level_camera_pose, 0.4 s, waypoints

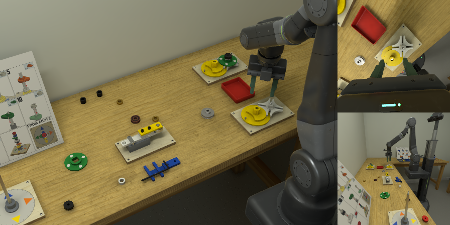R 296 949 1085, 0 100 0, 97 0 -22, 52. Camera 1061, 0 69 72, 100 0 0
R574737521500600500597500478052

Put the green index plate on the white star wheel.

R539736509500600500599500488052
